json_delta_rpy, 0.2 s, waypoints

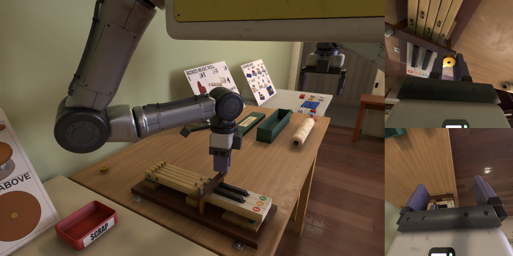R 517 24 270, 0 0 -100, 0 -100 0, 94. L 196 197 105, 0 0 -100, 97 26 0, 24. Camera -351 -65 455, 78 51 -37, 54 -84 -1

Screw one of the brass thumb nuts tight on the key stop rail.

{"right": {"position": {"x": 0.0, "y": 0.1, "z": 0.0}}, "left": {"position": {"x": 0.0, "y": 0.0, "z": -3.0}, "rotation": {"roll": 0.1, "pitch": 0.0, "yaw": 0.0}, "grip": 0.21}}
